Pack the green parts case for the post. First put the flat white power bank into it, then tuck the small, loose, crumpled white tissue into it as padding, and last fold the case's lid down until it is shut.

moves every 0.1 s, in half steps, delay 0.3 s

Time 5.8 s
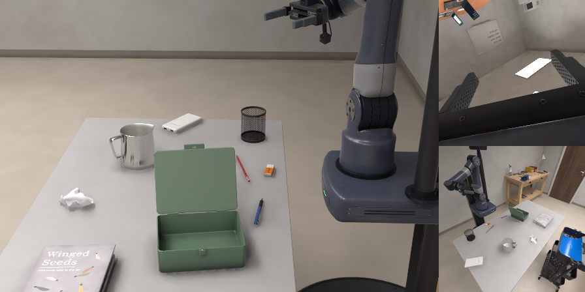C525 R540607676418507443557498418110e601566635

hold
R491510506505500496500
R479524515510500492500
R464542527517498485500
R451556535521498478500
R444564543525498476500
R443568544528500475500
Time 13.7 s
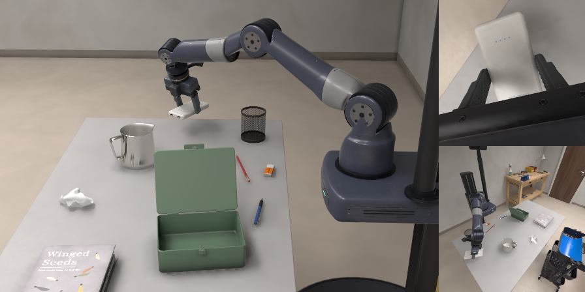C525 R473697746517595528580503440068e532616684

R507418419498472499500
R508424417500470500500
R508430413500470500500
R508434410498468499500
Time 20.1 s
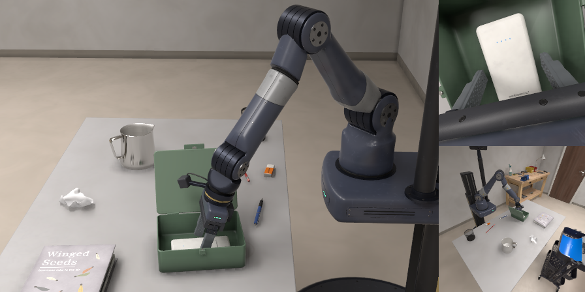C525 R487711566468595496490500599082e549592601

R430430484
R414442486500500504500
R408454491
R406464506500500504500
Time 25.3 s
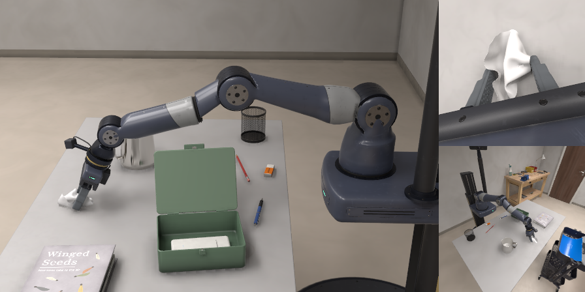C525 R402716622452588496492500600053e510640632

R502498501500500500490
R502498501500500500490
R502498501500500500490
R502498501500500500490
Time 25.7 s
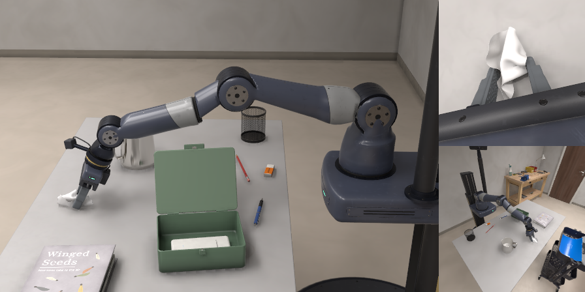C525 R402716622452588496492500600037e511640632

R502498501500500500490
R502498501500500500490
R502498501500500500493
R502498501500500500494
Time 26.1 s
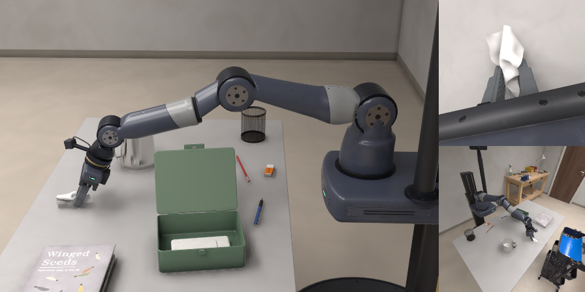C525 R402716622452588496492500600017e510641632

hold
hold
hold
hold
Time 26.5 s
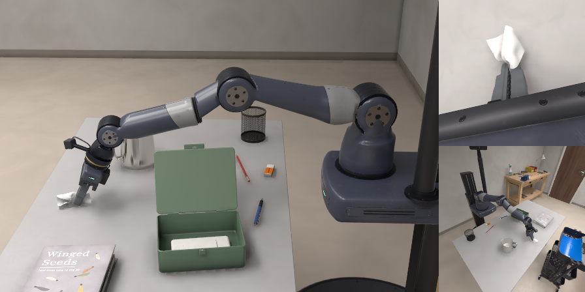C525 R402716622452588496492500600003e510641632

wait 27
R502496501
R502484501
R502470501
R502456501
R502450501
R502454501
R502468501
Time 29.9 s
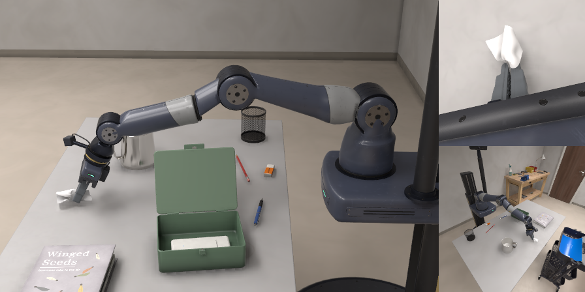C525 R402713622452588496492500600003e511639632

R500482500
R502492501
hold
hold
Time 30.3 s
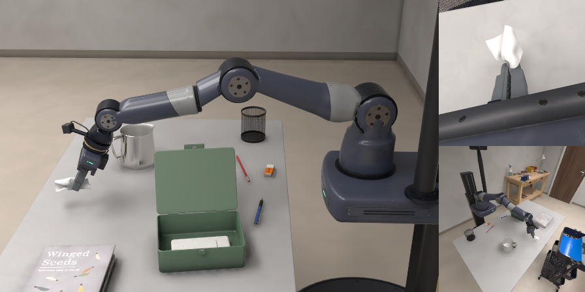C525 R402704622452588496492500600003e512634632

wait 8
R502490478
R503482450
R509474423
R518468405
